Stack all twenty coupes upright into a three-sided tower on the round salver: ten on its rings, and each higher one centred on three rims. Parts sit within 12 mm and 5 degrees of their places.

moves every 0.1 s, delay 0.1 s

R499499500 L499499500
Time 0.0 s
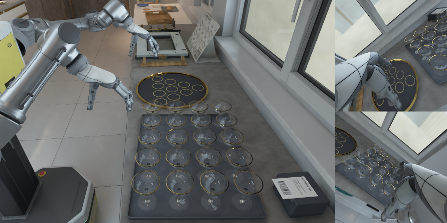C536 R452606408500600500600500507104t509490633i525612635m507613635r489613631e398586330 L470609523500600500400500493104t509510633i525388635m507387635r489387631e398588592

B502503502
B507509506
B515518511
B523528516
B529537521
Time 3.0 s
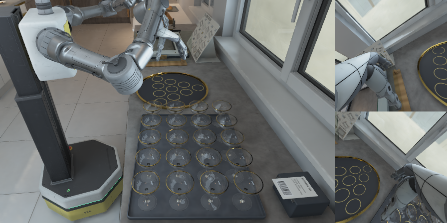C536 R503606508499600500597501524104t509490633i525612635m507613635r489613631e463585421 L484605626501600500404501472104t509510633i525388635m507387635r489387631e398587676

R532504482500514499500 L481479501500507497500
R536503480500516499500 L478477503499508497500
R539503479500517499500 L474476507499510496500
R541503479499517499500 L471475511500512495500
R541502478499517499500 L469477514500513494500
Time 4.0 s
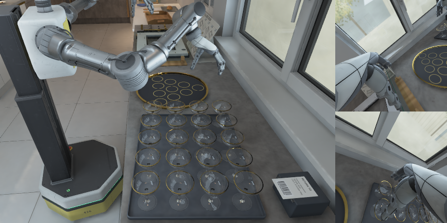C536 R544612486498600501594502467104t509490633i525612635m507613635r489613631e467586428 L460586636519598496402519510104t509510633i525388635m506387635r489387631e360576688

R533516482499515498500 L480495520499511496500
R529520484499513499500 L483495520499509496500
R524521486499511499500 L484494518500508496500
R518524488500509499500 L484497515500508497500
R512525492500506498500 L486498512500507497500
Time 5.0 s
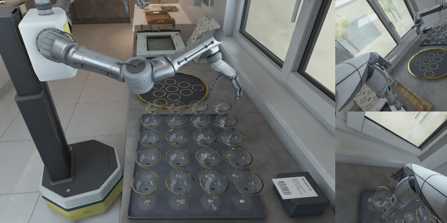C536 R564634475500600500581500441104t509490633i525612635m507613635r489613631e473594437 L446583651528595488412530536104t509510633i525388635m506387635r489387631e328568684

R499508500 L493498503e499504501
R500505500 L495498501500501500500
hold
R499501499
hold
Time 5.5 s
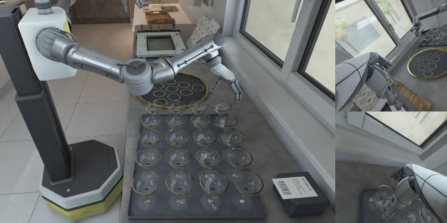C536 R564637475500600500581500441104t509490633i525612635m507613635r489613631e472596437 L445582652529595487413531538104t509510633i525388635m506387635r489387631e327572685

hold
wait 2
R498498500 L497499499
hold
L497499499
hold
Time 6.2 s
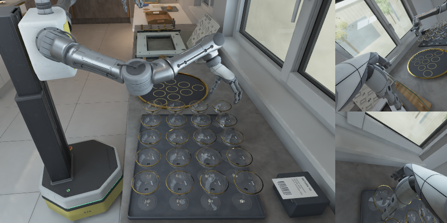C536 R564637475500600500581500441104t509490633i525612635m507613635r489613631e472596437 L444582652529595488413531538104t509510633i525388635m506387635r489387631e327572685

hold
R498500499
R498502499
R498504499
R498507499
R498510499
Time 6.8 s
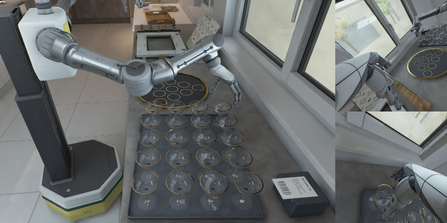C536 R563639475500600500581500441104t509490633i525612635m507613635r489613631e472596437 L444582652529595487413531538104t509510633i525388635m506387635r489387631e327573685

R499512500
R499512500
R498512500
R498511500
R499510500
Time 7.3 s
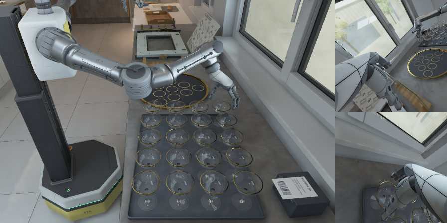C536 R563645475500600500581500441104t509490633i525612635m507613635r489613631e471599437 L444582652529595487413531538104t509510633i525388635m506387635r489387631e327573685

R499508499
R499507499
R499506499
R499504499
R498502499
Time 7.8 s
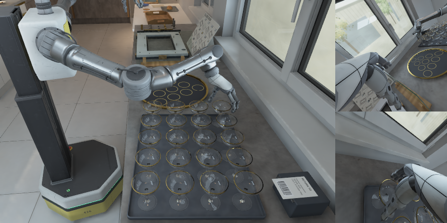C536 R563650475500600500581500441104t509490633i525612635m507613635r489613631e471601437 L444582652529595487413531538104t509510633i525388635m506387635r489387631e327573685

R498501500
hold
R499500499
hold
hold
Rt500502500i500499500m500498500r500498500
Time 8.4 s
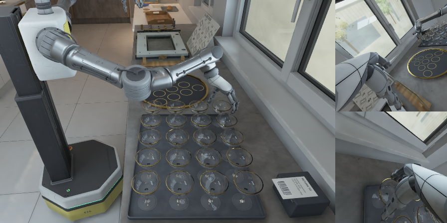C536 R563651475500600500581500441104t509490633i525612635m507613635r489613631e471602437 L444582652529595487413531538104t509510633i525388635m506387635r489387631e327573685

R499499500t501505501i500495501m500495500r500495500
Rt501506500i500494500m500495500r500495500
Rt501505500i500495500m500495500r500495500
Rt501504500i500496500m500495500r500495500
Rt501505500i500495500m500495500r500495500
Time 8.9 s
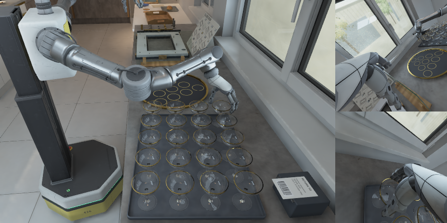C536 R563651475500600500581500441092t510497634i525605635m506606635r489606631e471602437 L444582652529595487413531538104t509510633i525388635m506387635r489387631e327573685

Rt501506500i500495500m500495500r500495500
Rt501505500i500496500m500495500r500495500
Rt501505500i500496500m500495500r500495500
Rt500501500i500495500m501500500r500495500
Ri500496500m500501500r500499500
Rt500504501i501500500m500499500
Rt501510501i500499500m500497500r500499500
Rt501514500i499496500m500496500
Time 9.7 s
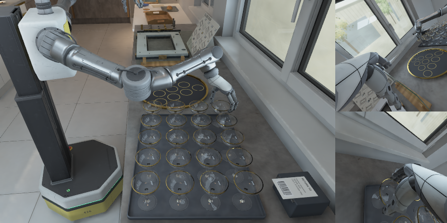C536 R563651475500600500581500441079t511503634i525597635m507601635r489599631e471602437 L444582652529595487413531538104t509510633i525388635m506387635r489387631e327573685

Rt501514500i499494500m500496500r500498500
R499498499499500500500t500512500m500495500r500497500
R499496499t500511500i500494501e502503504
R498493499t500511500
R498489500t500512500
R499483500t500512500i499494500
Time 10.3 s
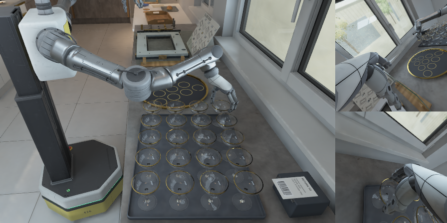C536 R562650475500600499581500441077t511505634i525597636m507600635r489599631e471602437 L444582652529595487413531538104t509510633i525388635m506387635r489387631e327573685

R498478501t500512500
R497475503t500512500
R496473509t500512500
R494473517t500512500
R490478528t500512500
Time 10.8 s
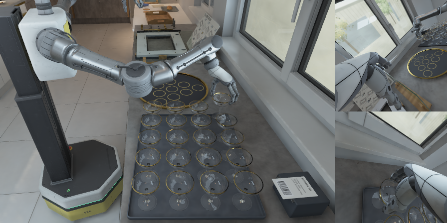C536 R562639477500600499581500441077t511505634i525596636m507600635r489599631e472597437 L444582652529595487413531538104t509510633i525388635m506387635r489387631e327573685

R486486537t500512500
R483493543t500512500e510493521
R481496546t500512500e511489523
R481497548t500512500e511486526
R483496548t500512500e512484530
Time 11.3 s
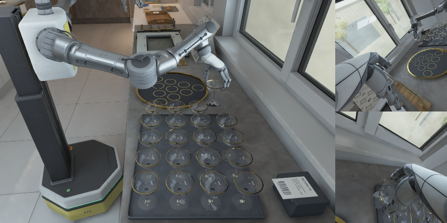C536 R555633496500600499581499441077t511505634i525596636m507600635r489599631e476592445 L444582652529595487413531538104t509510633i525388635m506387635r489387631e327573685

R483497549t500512500
R482500548t500512500m500496500e510489534
R481499548t500512500
R479499548t500512500e508486537
R479499549t500512500
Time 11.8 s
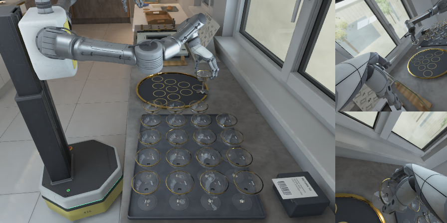C536 R546632522500600499581499441077t511505634i525596636m507600635r489599631e482586461 L444582652529595488413531538104t509510633i525388635m506387635r489387631e327572685

R481495549t499512500e505484542
R481497548t499512500
R482500547t499512500
R482503545t499512500e499494544
R483500541t499512500 Le502501499
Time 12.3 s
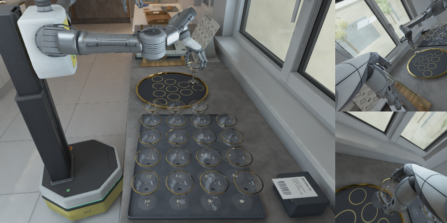C536 R536632548500600499581499441077t511505634i525596636m507600635r489599631e484580481 L444583652529595487413531538104t509510633i525388635m506387635r489387631e327572685

R483501537t499512500e496496537
R484507532t499512500
R488507527501500500500t499512500
R490515520t499512500
R494517514t499512500
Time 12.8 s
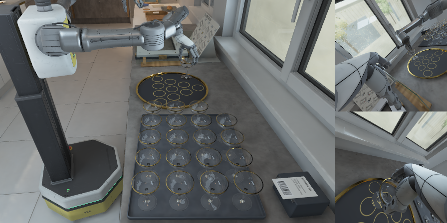C536 R529635567500600499581500441077t511505634i525596636m507600635r489599631e482579499 L444582653529595487413531538104t509510633i525388635m506387635r489387631e327572685

R496517508t499512500
R498515502t499512500
R498512499t499512500
R498508499t499512500
R499505499t499512500
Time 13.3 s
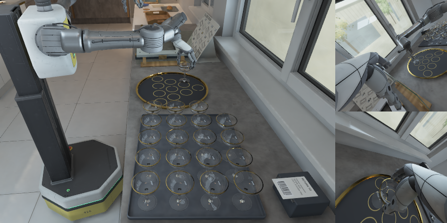C536 R527644572500600499581500441077t511505634i525596636m507600635r489599631e481584504 L444582652529595487413531538104t509510633i525388635m506387635r489387631e327572685

Rt499512500
Rt499512500
Rt499512500
Rt499512500
R499499499t498512500
Rt498512500
Rt498512500
R499501500t498512500
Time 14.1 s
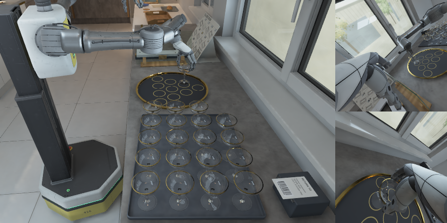C536 R527646572500600500581500441077t511505634i525596636m507600635r489599631e481585504 L444582652529595487413531538104t509510633i525388635m506387635r489387631e327572685

R498502500t498512500
R498503500t498512500
R499503500t498512500
R499502499t498512500
R499501499t498512500
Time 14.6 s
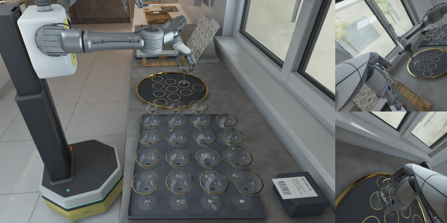C536 R527648573500600500581500441077t511505634i525596636m507600635r489599631e481586505 L444582652529595487413531538104t509510633i525388635m506387635r489387631e327572685

R499501498t498512500
R499501499t498512500
R499500499t498512500
R499500499t498512500
Rt498512500
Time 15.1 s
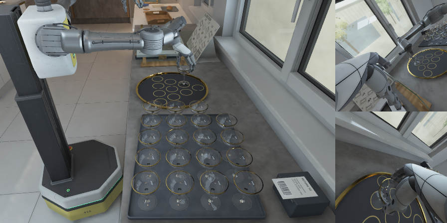C536 R527648573500600500581500441077t511505634i525596636m507600635r489599631e481586505 L444582652529595487413531538104t509510633i525388635m506387635r489387631e327572685

R499500499t498512500
R499500499t498512500
R499501499t498512500
Rt498512500
R499500498t498512500r501497500
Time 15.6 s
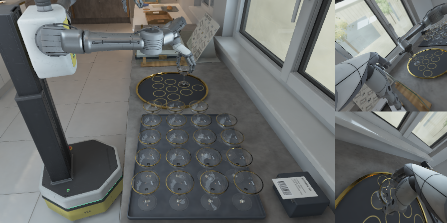C536 R526649573500600500581500441077t511505634i525596636m507600635r489599631e481587505 L444582652529595487413531538104t509510633i525388635m506387635r489387631e327572685

Rt498512500
R499500498t497512500
Rt497512500
R500500499t497512500
Rt497512500
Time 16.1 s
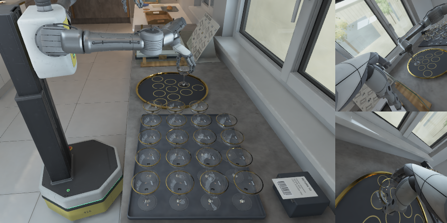C536 R526650573500600500581500441077t511505634i525596636m507600635r489598631e481587505 L444582652529595487413531538104t509510633i525388635m506387635r489387631e327572685

Rt497512500
R500499499t497512500
R500500499t497512500
R499500499t497512500
Rt497512500m501496500
R499499499t497512500
Rt497512500
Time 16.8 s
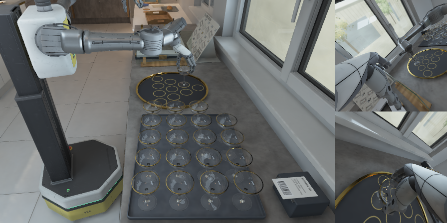C536 R527650573500600500581500441077t511505634i525596636m507600635r489598631e481587505 L444582652529595487413531538104t509510633i525388635m506387635r489387631e327572685

Rt497512500m500496500
Rt497512500
Rt497512500
Rt497512500
Rt498508500i499497500m500497500r500498500
Rt500502500i500499500m500499500r500499500
Rt500499500i500501500m500501500r500501500
R499499499
Rt500499500i500501500m500501500r500501500
Ri500501500m500502500r500502500
Rt499497500i500504500m500504500r500504500
Rt499493500i500508500m500507500r500507500
Rt498490500i500507501m500509500r500508500
Rt499491499i500510499r500509500
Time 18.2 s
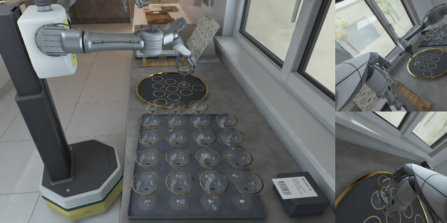C536 R527650573500600500581500441093t510497634i525604636m507608635r489606631e480587505 L444582652529595487413531538104t509510633i525388635m506387635r489387631e327572685

hold
hold
hold
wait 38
R499497499
R499496499
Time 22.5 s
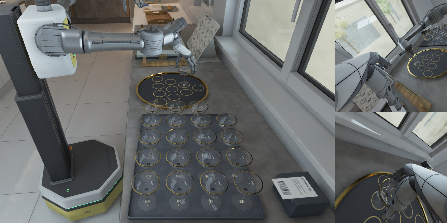C536 R527650573500600500581500441104t509490633i525612635m507612635r489613631e480587505 L444582652529595487413531538104t509510633i525388635m506387635r489387631e327572685

R499494498
R499492498
R500489499
R500487499
R499485498
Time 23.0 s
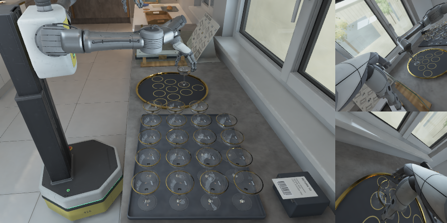C536 R527647573500600500581500441104t509490633i525612635m507612635r489613631e481585505 L444582652529595487413531538104t509510633i525388635m506387635r489387631e327572685

R499483498
R500485499
R500488499
R499492499
R499495499
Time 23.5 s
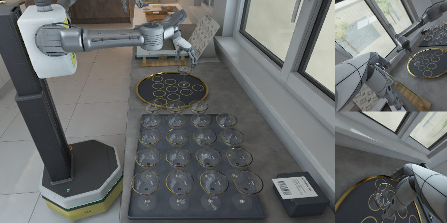C536 R527640573500600500581500441104t509490633i525612635m507612635r489613631e481581505 L444582652529595487413531538104t509510633i525388635m506387635r489387631e327572685

R499497499
hold
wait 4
R500500497
hold
R499499498
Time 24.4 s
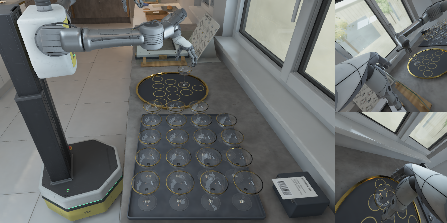C536 R527639573500600500581500441104t509490633i525612635m507612635r489613631e481580505 L444582652529595487413531538104t509510633i525388635m506387635r489387631e327572685

hold
hold
R500498495
R500497491
R501495485e503502488
R502493479
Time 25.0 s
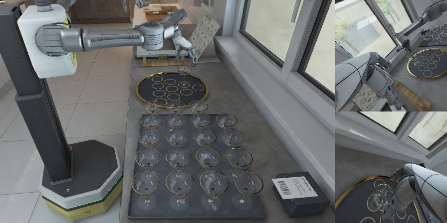C536 R527639572500600500581500441104t509490633i525612635m507612635r489613631e481580503 L444582652529595487413531538104t509510633i525388635m506387635r489387631e327572685

R501490472
R501487466e504488470
R502488459e503484464
R505488454
R506489451
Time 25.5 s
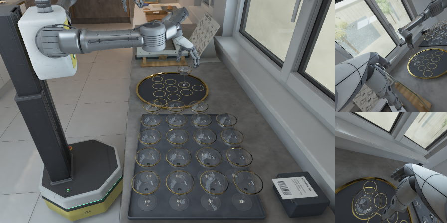C536 R528634557500600500581500441104t509490633i525612635m507612635r489613631e484576488 L444582652529595487413531538104t509510633i525388635m506387635r489387631e327573685

R505490450
R504493449500500500500
R504494448
R504494447
R503495447
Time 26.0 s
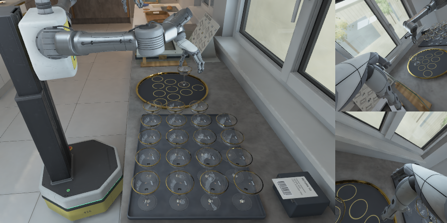C536 R531630531501600500581499442104t509490633i525612635m507612635r489613631e482572463 L444582652529595487413531538104t509510633i525388635m506387635r489387631e327573685

R503497447
R503499448
R504499450
R505498451
R504499454
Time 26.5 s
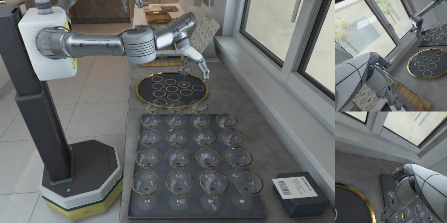C536 R533629504500600500581500442104t509490633i525612635m507612635r489613631e474569441 L444582652529595487413531538104t509510633i525388635m506387635r489387631e327573685

R503503456
R503506460e485505474
R503508464
R502514469
R500521474
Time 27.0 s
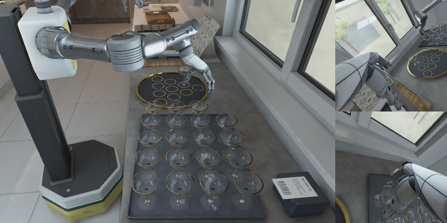C536 R535631483500600500581500442104t509490633i525612635m507612635r489613631e465569425 L444582652529595487413531538104t509510633i525388635m506387635r489387631e327573685

R500523483
R500523490
R500522496
R499520499
R498516500
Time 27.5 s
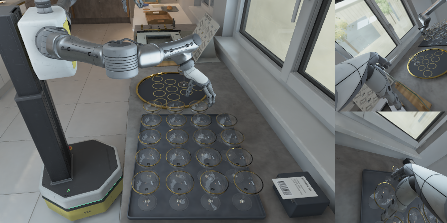C536 R536643475500600500581500441104t509490633i525612635m507612635r489613631e463573421 L444582652529595487413531538104t509510633i525388635m506387635r489387631e327573685

R499513499
R500510499
R500509499
R499506500
R499503500
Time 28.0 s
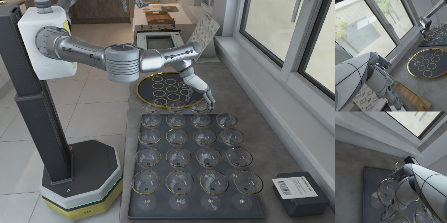C536 R536650475500600500581500441104t509490633i525612635m507612635r489613631e463577422 L444582652529595487413531538104t509510633i525388635m506387635r489387631e327573685

R499501500
hold
hold
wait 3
R499498500
hold
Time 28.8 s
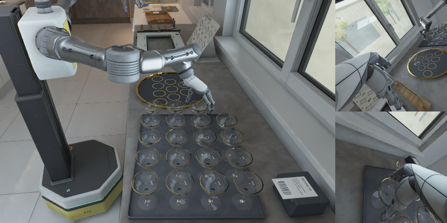C536 R536651475500600500581500441104t509490633i525612635m507612635r489613631e464577422 L444582652529595487413531538104t509510633i525388635m506387635r489387631e327573685

R499499500
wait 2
Rt501507501i500494501m499497500r500496500
Rt501508501i500492501m499495500r500495500
Rt501507501m500495500r500495500
Rt501505500i500496500m500495500r500494500
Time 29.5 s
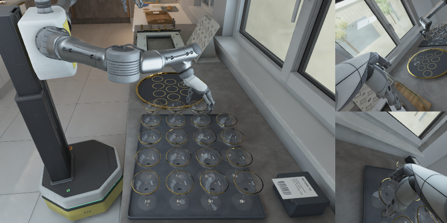C536 R536651475500600500581500441093t510497634i525605636m506608635r489609631e464577422 L444582652529595487413531538104t509510633i525388635m506387635r489387631e327573685

Rt501504500i500496500m500495500r500494500
Rt501504500i500496500m500495500r500494500
Rt501505500i500496500m500495500r500494500
Rt501505500i500496500m500495500r500494500
Rt500499500i500496500m500495500r500494500
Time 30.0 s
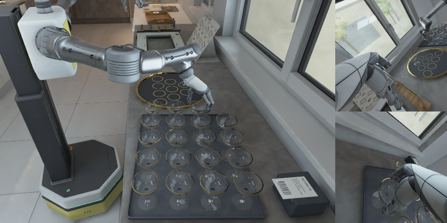C536 R536651475500600500581500441080t511504634i525599636m506601635r489599631e464577422 L444582652529595487413531538104t509510633i525388635m506387635r489387631e327573685

Rt500502500i499500500m501500500r500499500
Rt500508501i500499500m501500500r500499500
Rt501514500i500496500m500499500
Rt501514500i500494500m499497500
Rt501513500i499493500m499496500
Rt500511500m500495500r500497500
Rt500511500
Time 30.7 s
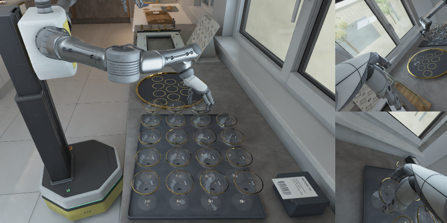C536 R536651475500600500581500441077t511505634i525597635m506600635r489598631e464577422 L444582652529595487413531538104t509510633i525388635m506387635r489387631e327573685

Rt500512500m500496500
R499497500t500512500
R499495500t500512500
R499492500t500512500
R498488499t500512500
R499483500t500512500
R501478502501499500500t500512500
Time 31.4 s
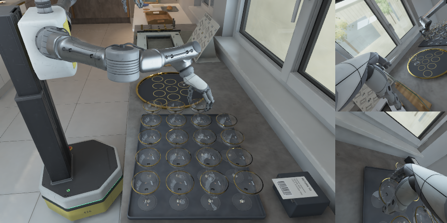C536 R536648475500600500581500441077t511505634i525597635m506600635r489598631e463576422 L444582652529595487413531538104t509510633i525388635m506387635r489387631e327573685

R503476509501497500500t500512500
R504476519500494500500t500512500
R506481530500491500500t500512500
R510487539500488500500t500512500
R512493544500486500500t500512500
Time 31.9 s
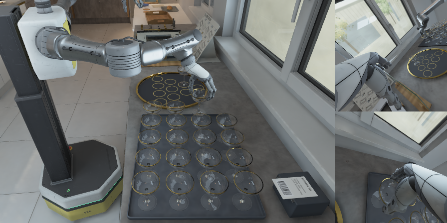C536 R538637482500600501585500448077t511505634i525597635m506600635r489598631e465573425 L444582652529595488413531538104t509510633i525388635m506387635r489387631e327573685

R512496548500485500500t500512500
R512497549500484499500t500512500
R512498550500484499500t500512500
R511498550500484499500t500512500
R510499548501484499500t499512500
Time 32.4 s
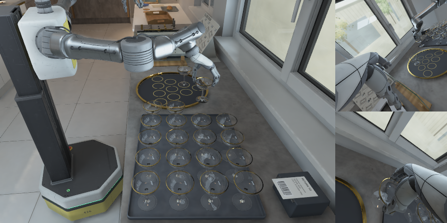C536 R545635507500600500596500473077t511505634i525597635m506600635r489598631e474575439 L444582652529595488413531538104t509510633i525388635m506387635r489387631e327573685

R509498545501484499500t499512500
R509498543501485499500t499512500
R509498543501485499500t499512500
R510498542501486499500t499512500
R510499540501487499500t499512500
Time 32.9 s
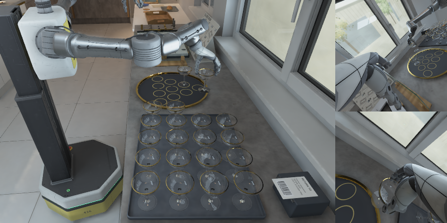C536 R550635532500600500600500501077t511505634i525597635m506600635r489598631e480578455 L444582652529595487413531538104t509510633i525388635m506387635r489387631e327573685

R509500537501488500500t499512500
R506501533501489500500t499512500
R503503530501490499500t499512500
R499506526501491499500t499512500
R496509522500492499500t499512500
